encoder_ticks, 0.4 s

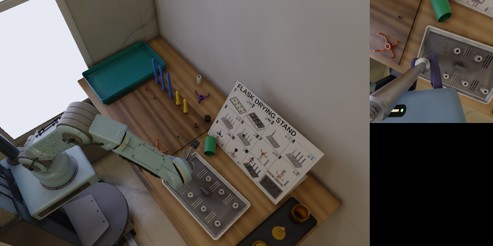R joints 49 39 -3 95 30 64 45, 493 -359 145, 47 33 -81, 58 -82 0, 25. Torso joints 512. Base. Camera 246 -743 1145, 29 45 -84, 80 -60 -5
2608,2487,2015,3129,2390,2781,2557,25,512,0,0,2048

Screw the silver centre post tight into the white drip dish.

2596,2471,1998,3165,2456,2726,2604,0,512,0,0,2048
